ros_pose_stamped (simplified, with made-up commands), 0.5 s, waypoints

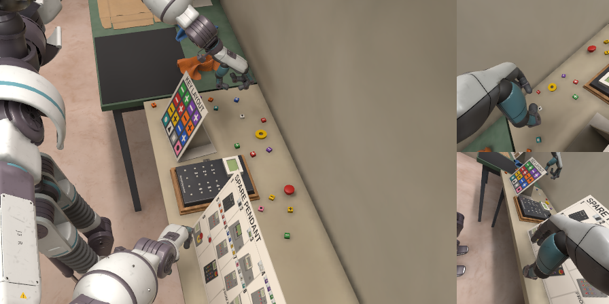R 310 -293 877, 4 5 -100, 58 81 6, 70, tips 21 13 153, 30 103 155, 6 104 155. L 628 286 960, -3 -2 -100, -97 22 2, 17, tips 24 -32 134, 25 -85 135, 9 -54 93. Base. Camera 275 -1005 2094, 17 65 -74, 97 -24 1
right_pose: {position: {x: 0.3100, y: -0.2934, z: 0.8771}, orientation: {x: 0.304, y: 0.952, z: 0.030, w: 0.010}}
right_gripper: {position: 0.0699}
right_thumb: {thumb_x: 0.0213, thumb_y: 0.0131, thumb_z: 0.1533}
right_index: {index_x: 0.0298, index_y: 0.1033, index_z: 0.1549}
right_middle: {middle_x: 0.0058, middle_y: 0.1036, middle_z: 0.1545}
left_pose: {position: {x: 0.6276, y: 0.2863, z: 0.9602}, orientation: {x: 0.623, y: -0.782, z: 0.000, w: 0.018}}
left_gripper: {position: 0.0172}
left_thumb: {thumb_x: 0.0240, thumb_y: -0.0319, thumb_z: 0.1336}
left_index: {index_x: 0.0254, index_y: -0.0847, index_z: 0.1354}
left_middle: {middle_x: 0.0086, middle_y: -0.0543, middle_z: 0.0929}
base: {forward: 0.0000, left: 0.0000, turn_left: 0.000}

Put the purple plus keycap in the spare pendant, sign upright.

right_pose: {position: {x: 0.3099, y: -0.2932, z: 0.8770}, orientation: {x: 0.304, y: 0.952, z: 0.030, w: 0.010}}
right_thumb: {thumb_x: 0.0214, thumb_y: 0.0128, thumb_z: 0.1533}
right_index: {index_x: 0.0298, index_y: 0.1035, index_z: 0.1549}
right_middle: {middle_x: 0.0058, middle_y: 0.1040, middle_z: 0.1545}
left_pose: {position: {x: 0.5989, y: 0.3940, z: 0.9126}, orientation: {x: 0.545, y: -0.837, z: 0.020, w: 0.028}}
left_gripper: {position: 0.0122}
left_thumb: {thumb_x: 0.0247, thumb_y: -0.0353, thumb_z: 0.1316}
left_index: {index_x: 0.0267, index_y: -0.0765, index_z: 0.1335}
left_middle: {middle_x: 0.0086, middle_y: -0.0543, middle_z: 0.0909}
